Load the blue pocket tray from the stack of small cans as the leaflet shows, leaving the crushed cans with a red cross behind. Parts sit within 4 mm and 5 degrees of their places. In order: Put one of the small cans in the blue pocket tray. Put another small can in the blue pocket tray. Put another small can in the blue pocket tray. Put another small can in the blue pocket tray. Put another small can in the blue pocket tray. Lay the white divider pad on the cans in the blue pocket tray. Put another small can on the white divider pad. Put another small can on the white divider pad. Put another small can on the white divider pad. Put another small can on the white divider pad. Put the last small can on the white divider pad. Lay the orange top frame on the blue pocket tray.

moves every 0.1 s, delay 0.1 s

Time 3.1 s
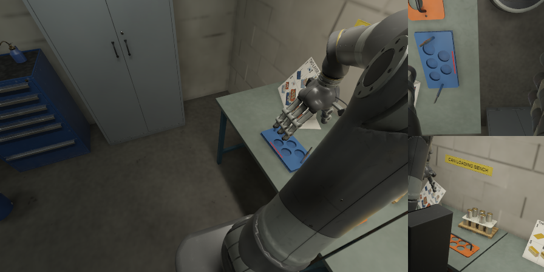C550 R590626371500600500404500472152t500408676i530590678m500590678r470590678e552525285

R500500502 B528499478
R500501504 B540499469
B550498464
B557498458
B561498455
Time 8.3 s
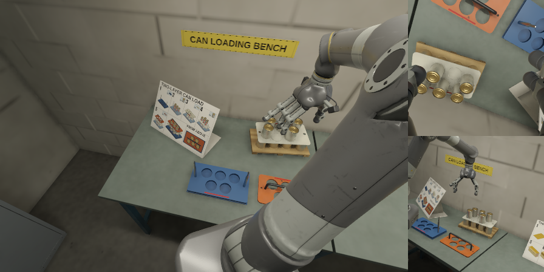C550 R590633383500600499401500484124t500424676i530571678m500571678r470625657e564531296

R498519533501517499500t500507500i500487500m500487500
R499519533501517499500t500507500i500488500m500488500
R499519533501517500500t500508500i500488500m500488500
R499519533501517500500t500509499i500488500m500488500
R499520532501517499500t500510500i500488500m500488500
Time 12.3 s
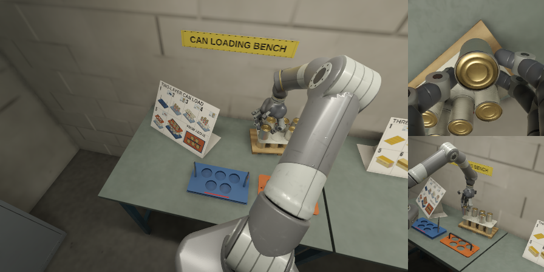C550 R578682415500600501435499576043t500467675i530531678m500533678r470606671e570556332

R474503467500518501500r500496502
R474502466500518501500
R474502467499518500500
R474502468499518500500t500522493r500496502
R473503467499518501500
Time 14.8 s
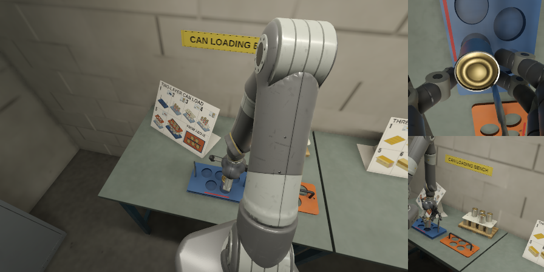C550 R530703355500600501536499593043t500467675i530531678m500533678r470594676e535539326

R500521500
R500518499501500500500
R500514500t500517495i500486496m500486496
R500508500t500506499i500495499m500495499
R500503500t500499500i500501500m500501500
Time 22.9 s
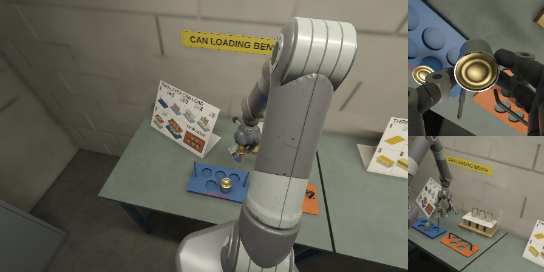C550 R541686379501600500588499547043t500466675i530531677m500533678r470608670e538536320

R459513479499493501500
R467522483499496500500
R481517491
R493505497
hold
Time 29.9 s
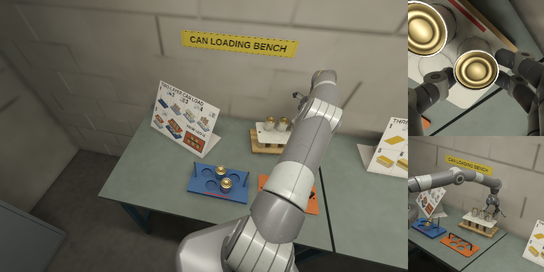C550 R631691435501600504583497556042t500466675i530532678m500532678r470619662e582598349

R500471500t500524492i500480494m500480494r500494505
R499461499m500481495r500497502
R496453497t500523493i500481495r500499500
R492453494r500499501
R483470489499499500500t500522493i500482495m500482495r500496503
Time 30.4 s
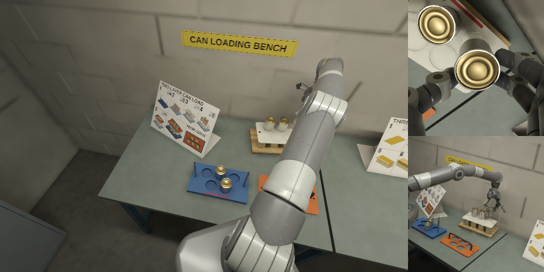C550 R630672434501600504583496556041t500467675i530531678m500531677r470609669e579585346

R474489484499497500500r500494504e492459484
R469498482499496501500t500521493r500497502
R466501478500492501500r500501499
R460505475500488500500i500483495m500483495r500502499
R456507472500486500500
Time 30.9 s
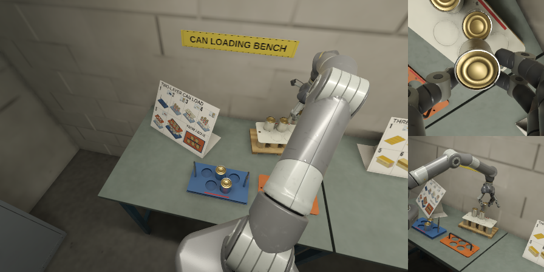C550 R615668424501600504577497564041t500467675i530531678m500531677r470606672e573563336

R454507472499484501500r500498501
R455507471499483501500r500501499
R456508472500483500500
R455508472500484500500t500521494r500499500
R454508471499484501500r500496502e490482484
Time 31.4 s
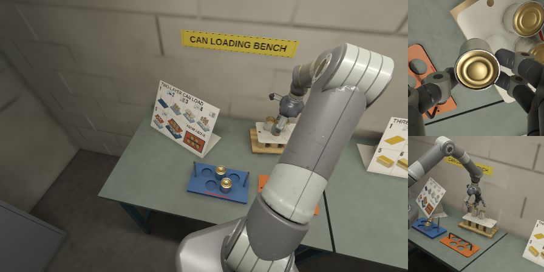C550 R590672409500600505554496584041t500467675i530531678m500532677r470607671e565547326

R455507472499483501500e491484485
R456508472499483501500r500495503e489486487
R454508472499484501500e487487489
R454508472499484500500e487488489
R455508472500483500500t500520494m500484496
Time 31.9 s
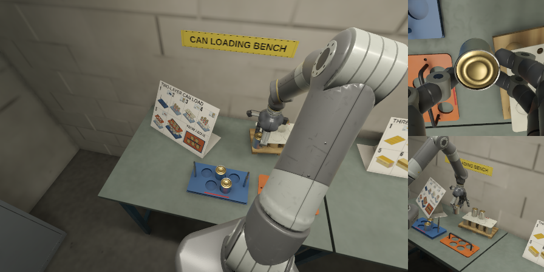C550 R565677393499600504525497597041t500467675i530531678m500531677r470601674e558539319

R456508471500483501500
R455508472499484501500
R455508472499484500500
R455508472499483500500
R455508472500483501500
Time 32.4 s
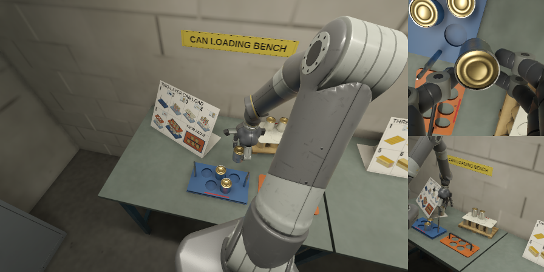C550 R540682378498600503493497600041t500467675i530531678m500532678r470600675e550535315

R455508472500485501500t500519494i500484496
R455508472499487500500
R460512475499491500500
R468516480500495501500
R481517487500498501500
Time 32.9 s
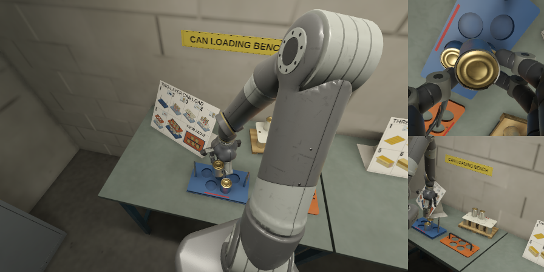C550 R517688363498600502469497595041t500467675i530532678m500532678r470600675e540534317

R492515494
R497509499
hold
hold
R501506499500499501500
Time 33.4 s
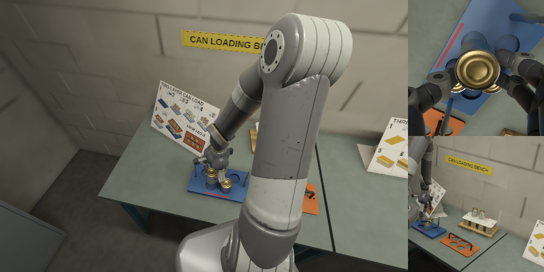C550 R513693361497600502468497595041t500467675i530532678m500532678r470600675e537536320

R501515499
R500524500500500501500
R500530500500500501500
R500529499500500501500
R501523499
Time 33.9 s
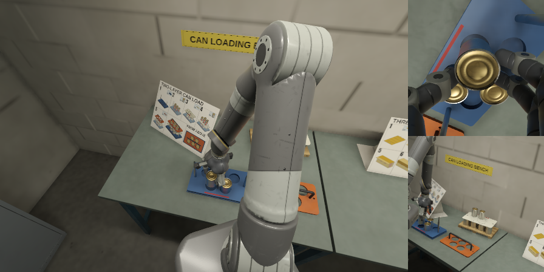C550 R513705361495600502468497595041t500467675i530532678m500532678r470600675e535544332

R501517499
R500513500t500514496i500488497m500488497
R500507501t500505499i500496499m500496499
R500503500t500499500i500501500m500501500
Rt500498500i500502500m500502500
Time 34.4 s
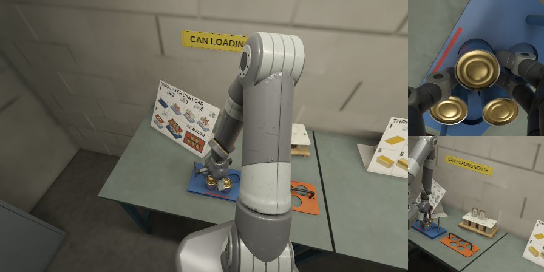C550 R513713361495600502468497595042t500467675i530532678m500532678r470600675e532548337

Rt500497500i500503500m500503500
Rt500496500i500504500m500504500
Rt500490500i500509500m500510500r500512493
Rm500507500r500514491
Ri500505500r500513491
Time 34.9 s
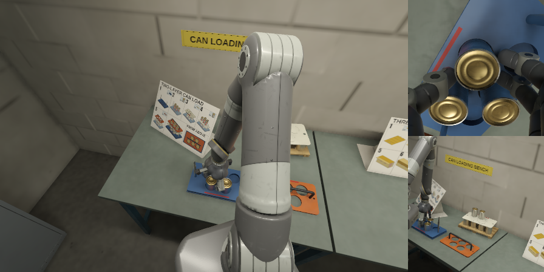C550 R513713361495600502468497595056t500460675i530539678m500539678r470605672e531548337

Rr500509493
R500495500r500512491
R500488500r500510492
R502477501
R504467503r500503497e524480474
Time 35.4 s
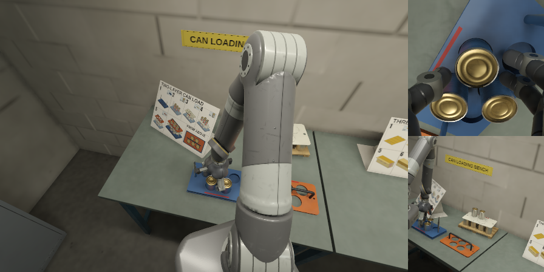C550 R513709361495600502468496595063t500455675i530542678m500542678r470622659e534544333

R513463509499501500500r500502498
R525464518499503500500
R534470525499507500500
R539478530499510500500
R541486532499513500500
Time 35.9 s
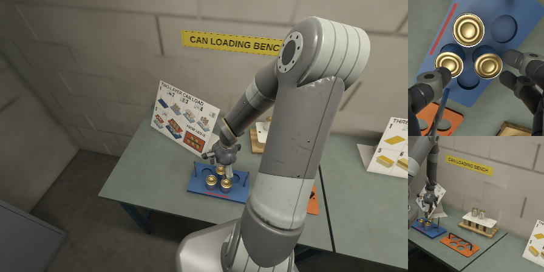C550 R525691370496600502475497597063t500455675i530542678m500542678r470624657e549537320

R543491532500515500500
R544492533500515499500
R543492532500515499500
R543492532500515499500e516510507
R542492532499514499500e516512509
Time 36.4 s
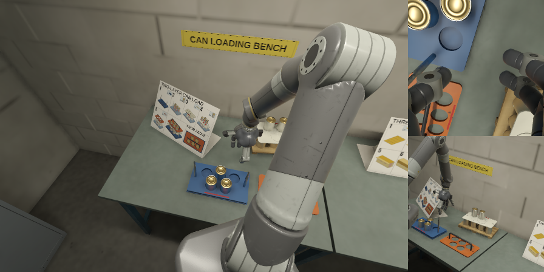C550 R548685387497600502502498600063t500455675i530542678m500542678r470625657e558542322

R543492532499514499500e514513510
R543492533500515499500
R543492533500515499500
R542492532500515499500
R542492532500515499500
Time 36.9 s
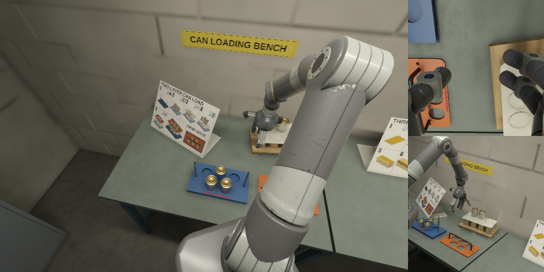C550 R572681405498600501530500595063t500455675i530542678m500542678r470625657e565550329

R542492532500514499500
R543492532500514499500
R543492532500515499500
R543492533500514499500
R542492533500512499500
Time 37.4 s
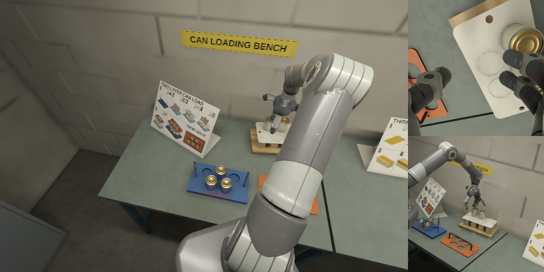C550 R596676423499600500556501583063t500455675i530542678m500542678r470625657e570565340

R540500531500509499500
R537512527501506499500
R525515518501503499500
R511508508
hold
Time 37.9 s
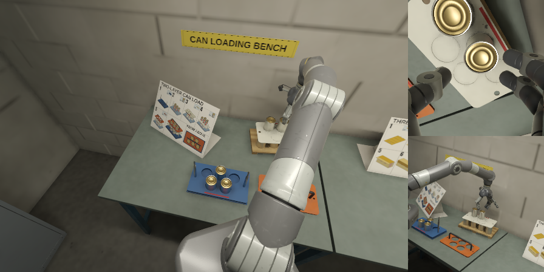C550 R613679436499600499566501575063t500455675i530542678m500542678r470625657e574586349

hold
hold
hold
R500505500
R500512500
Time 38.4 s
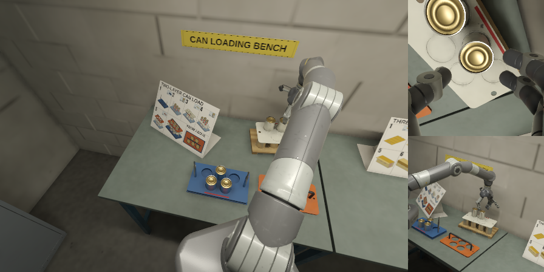C550 R614679436500600500566500575063t500455675i530542678m500542678r470625657e575585349

R500520500
R500523501t500503500i500497500m500498500e506511501
R499519500t500506500i500495500m500496500r500498502e506510501
R501512499t500503500i500497500m500497500r500501500e503505500
R501507499t500510500i500490500m500490500e501503500
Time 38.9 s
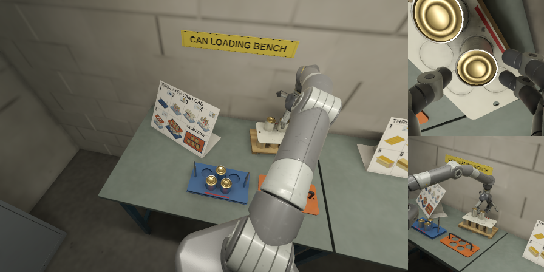C550 R614689436500600500566500575058t500458675i530539678m500540678r470624657e577590350

Rt500504500i500496500m500497500r500499500e500501500
R500501500t500513498i500490498m500490498r500496504
Rt500504500i500495500m500495500r500501499
Rt500499500i500496500
Rt500506499i500495499m500496500r500502498
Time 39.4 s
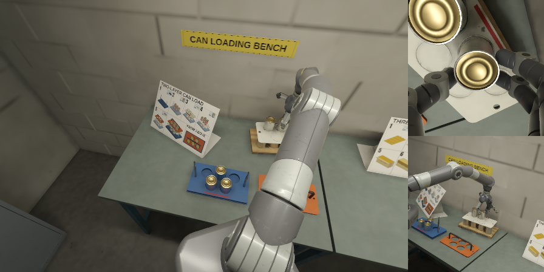C550 R614691436500600500566500575044t500465675i530532678m500533678r470622659e577591350

R499499500t500516496i500489497m500489497r500496503
R499493500t500526492i500483495m500483495r500493506
R500485500i500483495r500492506
R500473500t500524492i500481495m500481495r500492506
R499462499t500523493m500482495r500492506
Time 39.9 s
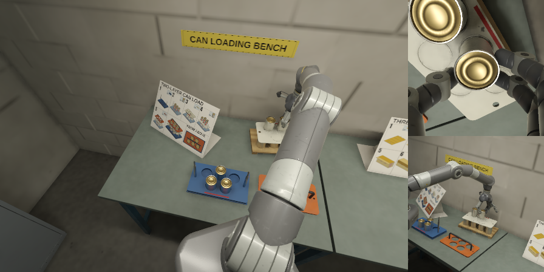C550 R614686436500600500566500575041t500467675i530531678m500531678r470617664e576587349

R497454498t500522493i500482495m500483495r500492505
R493453496t500521493r500492505
R480468489t500520494i500483495m500484496r500492505
R467487481t500519494i500484495m500485496r500492505
R459499476r500492505
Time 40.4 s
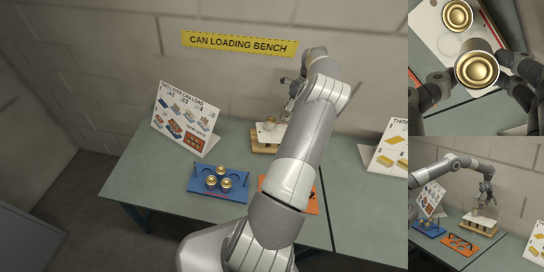C550 R608667433500600501566500575041t500467675i530531678m500531678r470605671e571570343

R456504475i500484496r500494503
R455508475e487470483
R455509474r500498501
R456509474r500497501
R455508474
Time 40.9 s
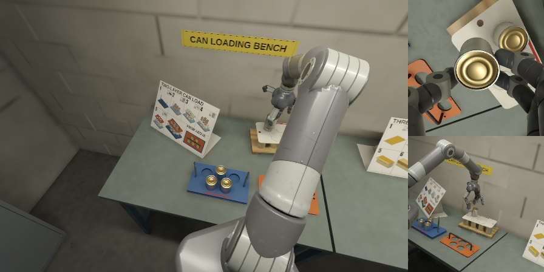C550 R584671419500600501566499575041t500467675i530531678m500531678r470598675e562553334

R454508474
R455509474
R456509474
R455508475
R454508475
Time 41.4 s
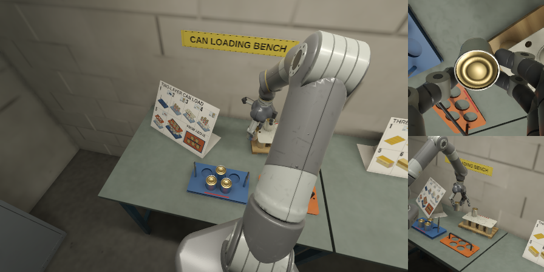C550 R559676405500600501566499575041t500467675i530531678m500531678r470595676e551543328

R455509474e485490492
R456509474
R456509474
R455509474500500501500
R454509474t500518495
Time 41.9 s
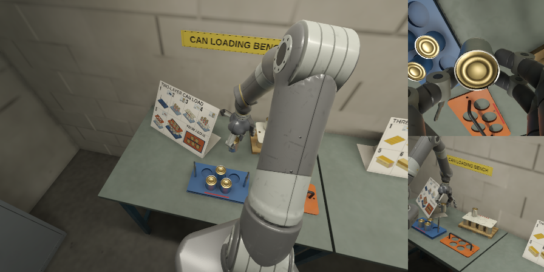C550 R534681391500600501566499575041t500467675i530531678m500531678r470595676e541539324

R455508474
R456509475
R460517477
R466526481
R479522488
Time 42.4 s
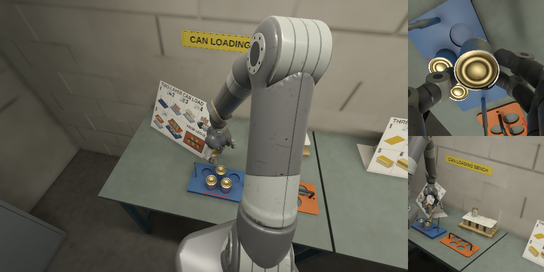C550 R511689377500600501566500575041t500467675i530531678m500531678r470595676e529539326

R492509495
hold
hold
R500506500
R499514500
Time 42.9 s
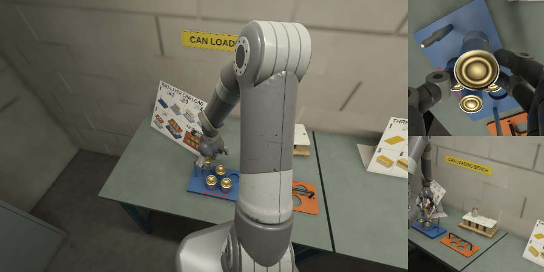C550 R507693375500600501566500575041t500467675i530531678m500531678r470595676e527540328

R500524499501500501500
R500531499t500517495i500485496m500486496e496518521
R501529499501500500500e495518520
R500523500
R500517499
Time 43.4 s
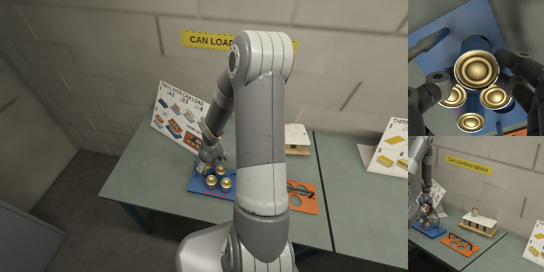C550 R507707375499600501566500575041t500467675i530531678m500531678r470595676e525549337

R500513499t500513496i500489497m500489497
R500508500t500505499i500496499m500496499
R500503500t500499500i500501500m500501500
R500500500t500498500i500502500m500502500
Rt500497500i500503500m500503500
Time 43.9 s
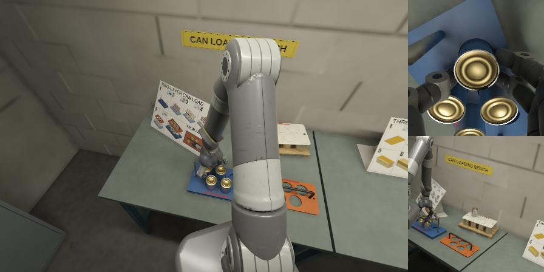C550 R507712375499600502566499575044t500465676i530532678m500533678r470595676e523552340

Rt500496500i500504500m500504500
Rt500490500i500510500m500509500r500514492
Ri500508500r500520489
Rt500494500r500522486
Rr500517488
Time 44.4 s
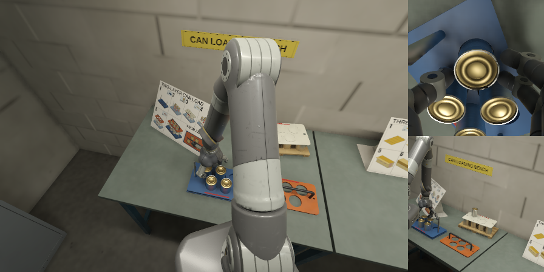C550 R507712375499600502566499575061t500457676i530541678m500541678r470610668e523552340

Rr500511491
R500494500
R501486500r500504497
R502475501
R505466503
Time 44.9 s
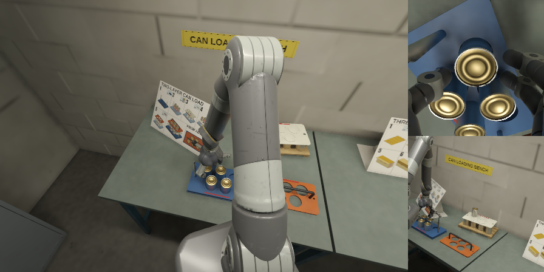C550 R507708375499600502566499575063t500456675i530542678m500542678r470625657e525547336

R515463510
R525465518
R534472525
R539479528
R541486529e527504501
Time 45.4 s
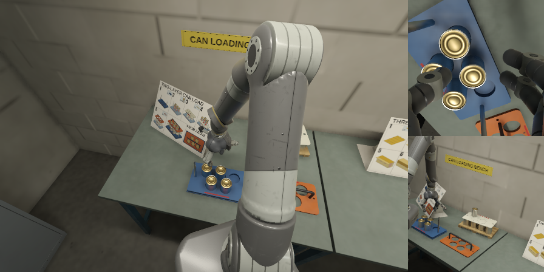C550 R519690384499600502566499575063t500456675i530542678m500542678r470625657e537540327

R542489530
R543491530
R542491530
R542492530
R542492530
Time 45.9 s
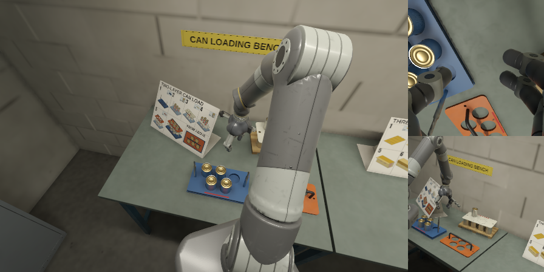C550 R542684400499600501566500575063t500456675i530542678m500542678r470625657e549545331

R542492530499500499500
R542491530
R542491530e520517510
R542491529
R543491529
